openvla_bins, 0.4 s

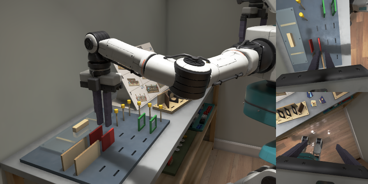R 557 -243 1204, 2 94 33, 88 -18 45, 128. L -111 97 804, 3 94 34, 89 13 -44, 21. Base. Camera 483, -2 -94 -34

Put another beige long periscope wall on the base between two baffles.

128 128 128 128 128 128 255 98 153 84 128 124 126 48 128 128 128
